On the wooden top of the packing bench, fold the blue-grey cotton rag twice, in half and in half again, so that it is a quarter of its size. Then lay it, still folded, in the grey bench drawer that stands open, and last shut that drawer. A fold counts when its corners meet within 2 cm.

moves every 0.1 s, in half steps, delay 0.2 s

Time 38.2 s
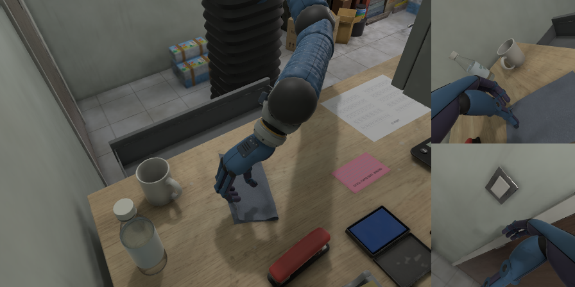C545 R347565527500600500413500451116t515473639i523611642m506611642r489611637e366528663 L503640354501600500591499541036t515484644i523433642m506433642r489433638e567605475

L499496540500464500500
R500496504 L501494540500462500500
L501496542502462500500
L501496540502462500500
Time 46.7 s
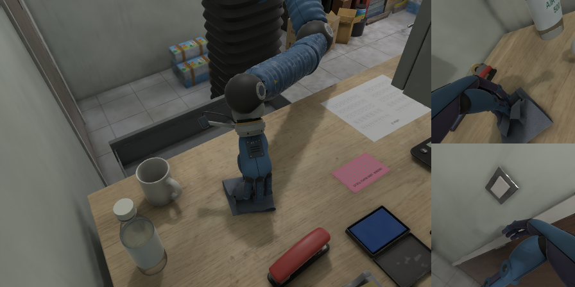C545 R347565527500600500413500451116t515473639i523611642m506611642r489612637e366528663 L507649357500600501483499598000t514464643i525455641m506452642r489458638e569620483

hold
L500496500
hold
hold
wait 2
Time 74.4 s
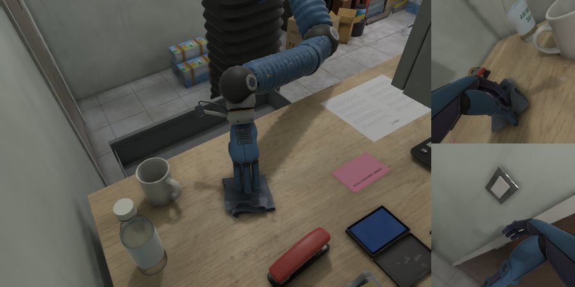C545 R347565527500600500413500451116t515473639i523611642m506611642r489612637e366528663 L502652368501600495492505600029t515481644i523437642m506436642r490436638e576626489

Lt500495500i500505500m500504501r500505500
Lt500495500i500506500m500505500r500505500
Lt500495500i500506500m500506500r500505500
Lt500495500i500506500m500506500r500505500
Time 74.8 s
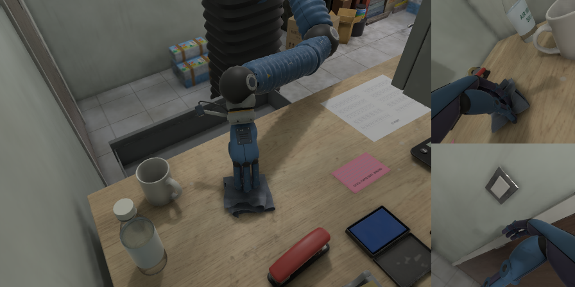C545 R347565527500600500413500451116t515473639i523611642m506611642r489612637e366528663 L502652368501600495492505600018t515475644i523443643m506442643r490443638e576626489

Li500506500m500505500r500505500
Lt500496499i500506499m500506499r500505500
Lt500496499i500506499m500506499r500505500
Lt500496500i500506500m500505500r500505500
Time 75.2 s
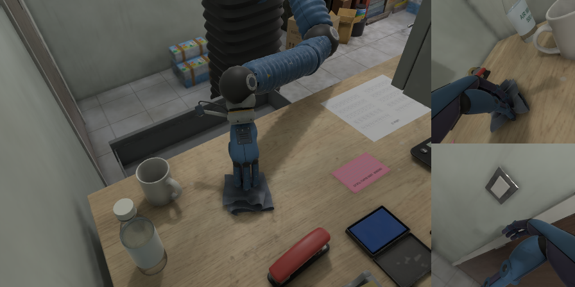C545 R347565527500600500413500451116t515473639i523611642m506611642r489612637e366528663 L502652368501600495492505600006t515470644i523450643m506449642r490449638e576626489

Lt500495499i500506499m500505500r500505500
Lt500499500i499501499m500505500r500505500
Li499503499m500501499
Lt501494500i498506498m500502498
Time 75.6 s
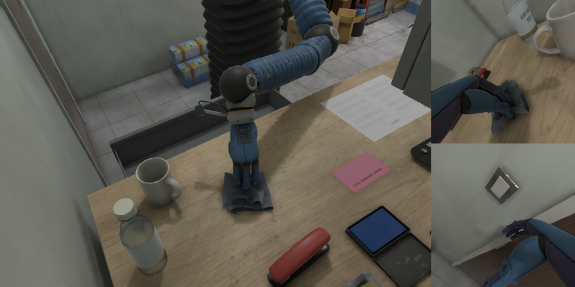C545 R347565527500600500413500451116t515473639i523611642m506611642r489612637e366528663 L502652368501600495492505600000t515469644i524454643m506453643r490456638e576626489

Lt501489500i498509497m500503498
Lt501485499i497509496m500504498
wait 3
L498478506498502500500
L495458510498504500500
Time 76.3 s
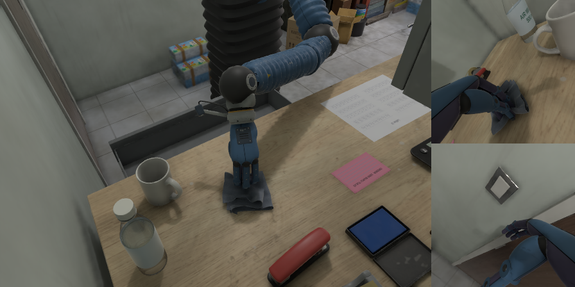C545 R347565527500600500413500451116t515473639i523611642m506611642r489611637e366528663 L502652368501600495492505600000t514469644i523455643m506454642r490458638e576626489

L493442515496504500500e505484490
L489440519496506500500
L482436525496514500500
L474436532498522500500
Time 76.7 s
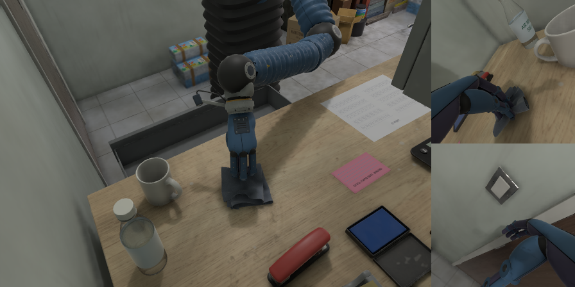C545 R347565527500600500413500451116t515473639i523611642m506611642r489612637e366528663 L501644369501600493495507600000t514469644i523455643m506454642r490458638e578624488

L467438541498526500500
L461444547498530500500
L454454554498532502500
L448468560498534502500
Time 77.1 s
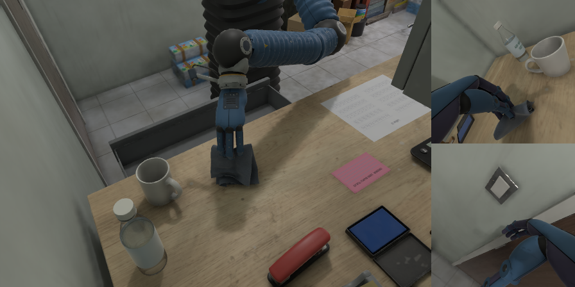C545 R347565527500600500413500451116t515473639i523611642m506611642r489611637e366528663 L494632376499600490511510599000t514469644i523455643m506454642r490458638e581622487

L441484569498536502500
L437492573498536502500e503508508
L437498573500536502500
L437498573500536502500
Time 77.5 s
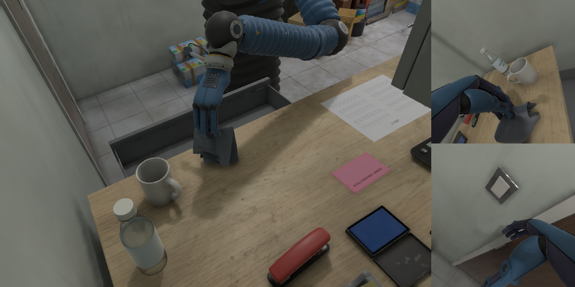C545 R347565527500600500413500451116t515473639i523611642m506611642r489612637e366528663 L482627389496599489536512593000t514469644i523455643m506454642r490458638e583622488

L435500575498536502500
L435498573498536502500
L437500571500536502500
L441506567500536504500
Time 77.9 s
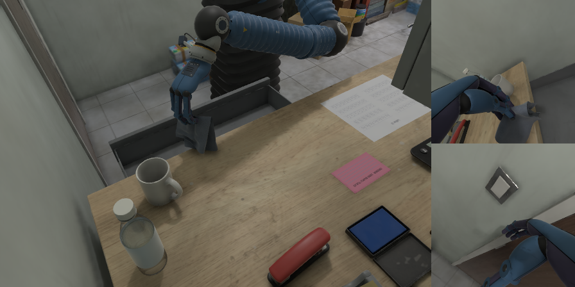C545 R347565527500600500413500451116t515473639i523611642m506611642r489612637e366528663 L468627404493599489559513580000t514469644i523455643m506454642r490458638e583624490

L448518558498534504500
L457532547498530502500
L468546532500520502500
L476558522500514502500
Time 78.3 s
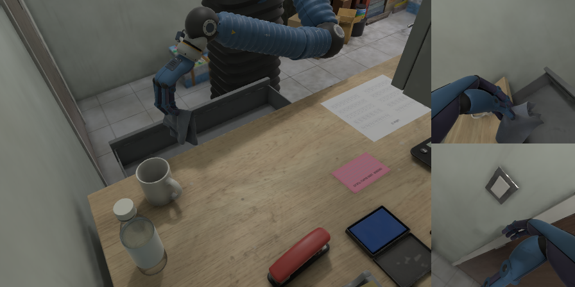C545 R347565527500600500413500451116t515473639i523611642m506611642r489612637e366528663 L456630417489599490577515563000t514469644i523455643m506454642r490458638e581626490

L483570513500510504500
L487576509498510504500
L490580505498510502500
L492576505498510502500
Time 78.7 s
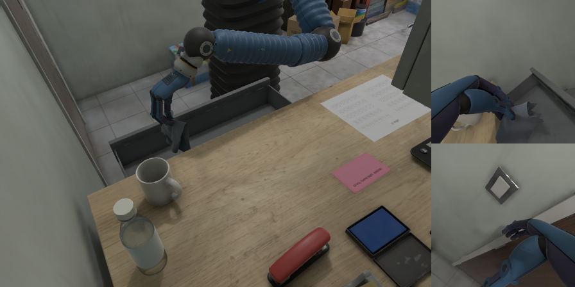C545 R347565527500600500413500451116t515473639i523611642m506611642r489611637e366528663 L451644421486599491582516554000t514469644i523455643m506454642r490458638e581630494

L492562503498508502500
L494544504
L498522504500502500500
hold
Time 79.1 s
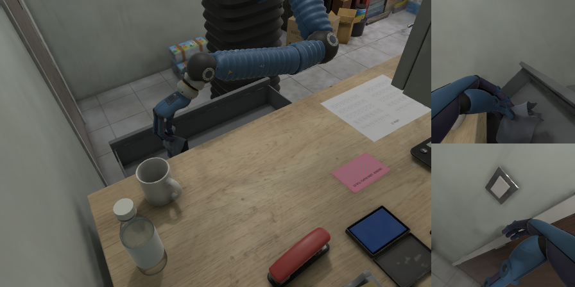C545 R347565527500600500413500451116t515473639i523611642m506611642r489611637e366528663 L449660421485598491586518549000t514469644i523455643m506454642r490458638e580635498

hold
hold
hold
hold
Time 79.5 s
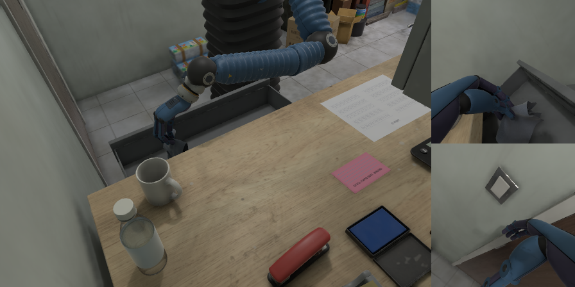C545 R347565527500600500413500451116t515473639i523611642m506611642r489611637e366528663 L449662421485598491586518548000t514469644i523455643m506454642r490458638e580636499

hold
hold
hold
hold
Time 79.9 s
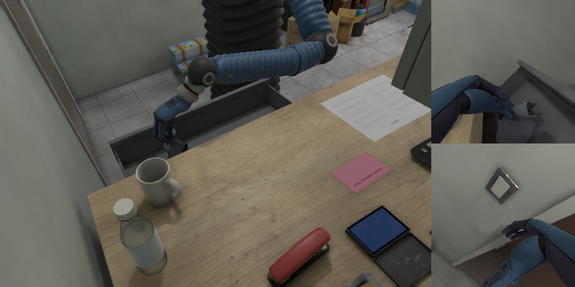C545 R347565527500600500413500451116t515473639i523611642m506611642r489612637e366528663 L449662421485598491586517548000t514469644i523455643m506454642r490458638e580636499

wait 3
L511514509493500513500
L523530516488500523500
L538536523488500521500
R502496504 L546528527491500513500
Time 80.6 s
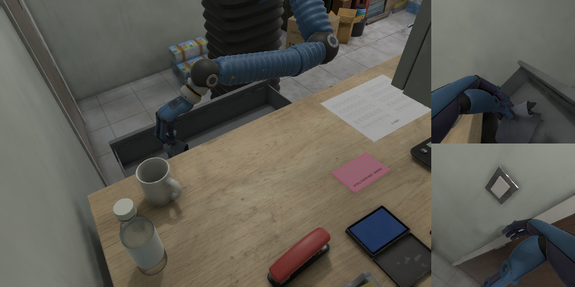C545 R347565527500600500413500451116t515473639i523611642m506611642r489611637e366528663 L450664422479597488585524548000t514468644i523455643m506454642r490458638e582638501

L550524530496500506500
R500498502 L553522532
L553524532502500498500
L550526530504500494500
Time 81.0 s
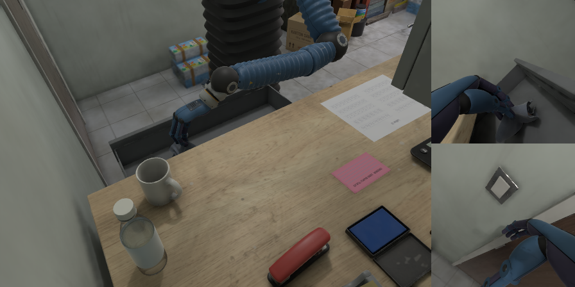C545 R347565527500600500413500451116t515473639i523611642m506611642r489612637e366528663 L459671427471594484582533546000t514468644i523455643m506454642r490458638e594643512

L546528527505500490500
L542532527507500485500e523494508
L538534525509500485500e516494505
L536530521509500485500e514492499
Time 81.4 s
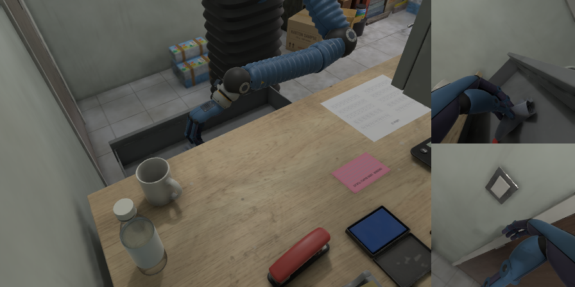C545 R347565527500600500413500451116t515473639i523611642m506611642r489611637e366528663 L470677433476596486584528547000t514468644i523455643m506454642r490458638e603643517

L531528518509500483500
L525526516509500483500
L519522513509500483500
L517518511509500485500
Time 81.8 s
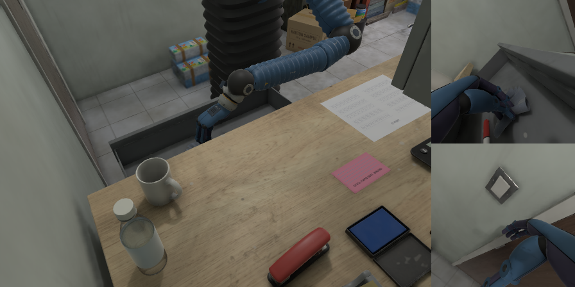C545 R347566527500600500413500451116t515473639i523611642m506611642r489611637e366528663 L477685437487599493586515549000t514468644i523455643m506454642r490458638e608641518

L511508507505500492500
L504500506502500496500
hold
hold
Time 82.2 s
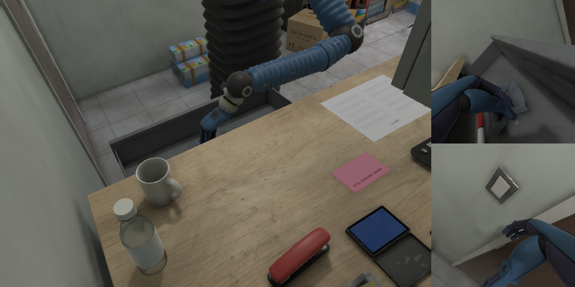C545 R347565527500600500413500451116t515473639i523611642m506611642r489612637e366528663 L481689439495600497587505549000t514468644i523455643m506454642r490458638e608639515

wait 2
L500496502
L498496502
hold
L500496502
hold
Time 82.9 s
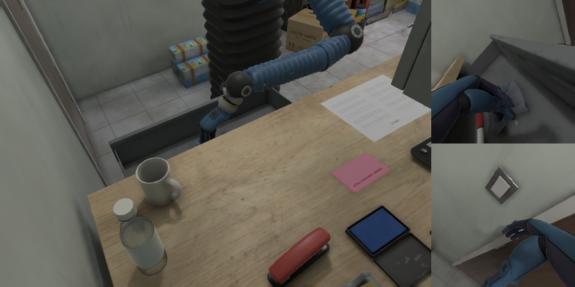C545 R347565527500600500413500451116t515473639i523611642m506611642r489612637e366528663 L480689439496600497587505549000t514468644i523455643m506454642r490458638e608639515

hold
L494476498498500502500
L488454495498500504500
L483440491496500506500
L481436491496500506500
L483428493496500504500
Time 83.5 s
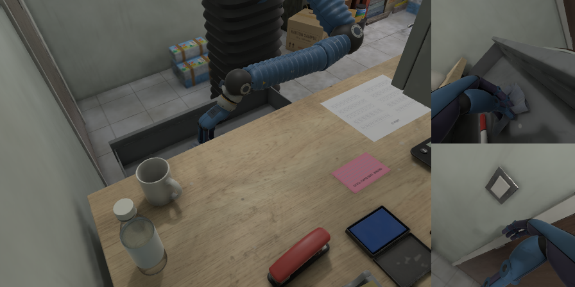C545 R347565527500600500413500451116t515473639i523611642m506611642r489612637e366528663 L479685438495600497587506549000t514468644i523455643m506454642r490458638e607638514

L483418493498500504500
L483406493498500506500
L483396491496500506500
L483388493496502506500
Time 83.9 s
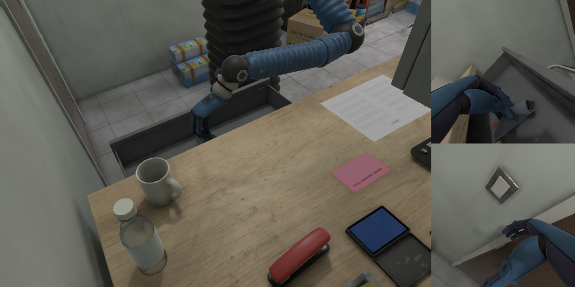C545 R347565527500600500413500451116t515473639i523611642m506611642r489612637e366528663 L475671436491599495587511549000t514468644i523455643m506454642r490458638e606635510

L483388493496502504500
L483390489496500506500
L485398487498500506500
L494410472496500506500
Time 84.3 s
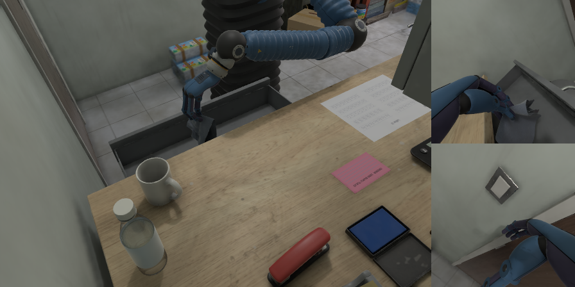C545 R347565527500600500413500451116t515473639i523611642m506611642r489612637e366528663 L471648433487599492586516548000t514468644i523455643m506454642r490458638e604628503

L505428458496500504500
L519454436496500504500
L530474420498500506500e489488487
L537486407496500506500
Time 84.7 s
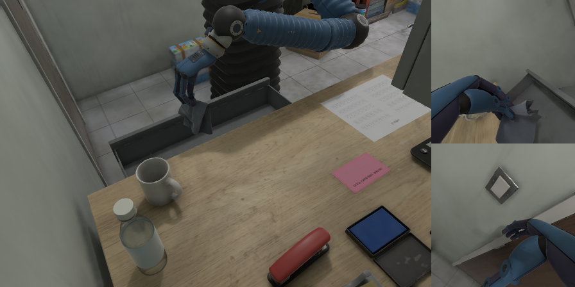C545 R347566527500600500413500451116t515473639i523611642m506611642r489611637e366528663 L469630427483598490586520548000t514468644i523455643m506454642r490458638e602622496

L539492403496500504500
L539494401496500504500
L539494401496500506500
L539492403496500506500
